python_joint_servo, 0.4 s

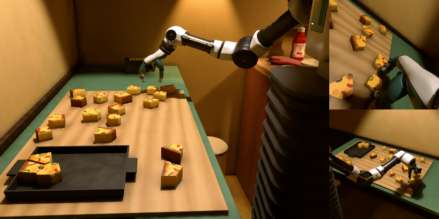R joints 31 34 71 37 -68 -11, 564 -489 81, 0 0 -100, 100 0 0, 57, tips 15 12 124, 23 83 125, 7 83 125, -10 40 66, -21 39 59. Torso joints 423. Base. Camera 371 819 439, 10 -93 -36, -99 -11 1
arm.servo_j([0.540, 0.599, 1.238, 0.648, -1.187, -0.199])
arm.gripper.move(0.057)
arm.move_thumb(0.015, 0.012, 0.124)
arm.move_index(0.023, 0.083, 0.125)
arm.move_middle(0.007, 0.083, 0.125)
arm.move_ring(-0.010, 0.040, 0.066)
arm.move_little(-0.021, 0.039, 0.059)
torso.move(0.423)
base.move(0.000, 0.000, 0.000)

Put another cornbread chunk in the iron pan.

arm.servo_j([0.532, 0.569, 1.158, 0.639, -1.108, -0.243])
arm.gripper.move(0.056)
arm.move_thumb(0.015, 0.011, 0.124)
arm.move_ring(-0.010, 0.040, 0.067)
arm.move_little(-0.021, 0.039, 0.060)
base.move(0.000, 0.000, -0.001)
